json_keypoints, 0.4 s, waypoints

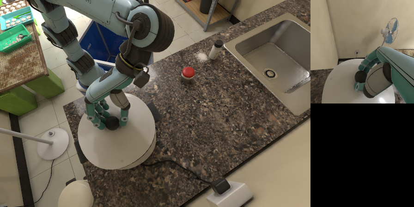R 628 462 247, 43 13 -89, 32 -95 2, 39, tips 18 29 148, 26 85 150, 4 85 150, -14 77 145, -33 80 130. Camera 713 623 649, -39 -13 -91, -26 96 -3
{"arm": {"points": [575.8, 447.1, 354.0, 618.5, 490.2, 246.4, 637.2, 434.7, 247.6], "thumb": [18.2, 28.7, 147.7], "index": [26.2, 85.0, 149.7], "middle": [4.3, 85.2, 149.7], "ring": [-14.4, 77.2, 144.6], "little": [-32.9, 79.8, 130.1]}}

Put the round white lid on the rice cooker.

{"arm": {"points": [575.6, 446.7, 355.5, 616.5, 494.2, 247.8, 638.6, 430.5, 249.2], "thumb": [18.2, 23.0, 147.3], "index": [25.4, 89.3, 149.1], "middle": [4.3, 90.2, 149.3], "ring": [-14.4, 85.4, 144.6], "little": [-32.9, 87.9, 130.1]}}
